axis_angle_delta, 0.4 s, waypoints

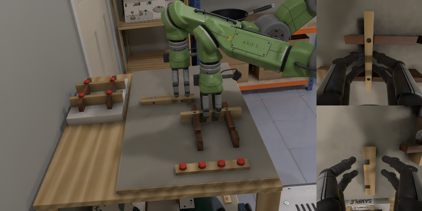R 545 -183 66, 0 0 -100, 6 100 0, 58, tips 18 -37 146, 18 37 147, -18 37 147, -18 -37 146. L 466 -46 45, 1 -1 -100, 2 100 -1, 9, tips 18 11 146, 18 -14 146, -18 -14 146, -18 12 146. Base. Camera 575 781 606, 5 -85 -53, -99 1 -11

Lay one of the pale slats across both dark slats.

right position: 0.2 0.1 -2.3; rotation: 0.07 0.15 -0.99 0.5; gripper: 5.8; thumb: 0.0 0.0 0.0; index: 0.0 0.0 0.0; middle: 0.0 0.0 0.0; ring: 0.0 0.0 0.0
left position: 0.0 0.1 -0.2; rotation: 0.39 0.79 -0.47 0.2; gripper: 1.0; thumb: 0.0 0.1 0.0; index: 0.0 -0.1 0.0; middle: 0.0 -0.1 0.0; ring: 0.0 0.1 0.0
base: 0.0 0.0 0.0
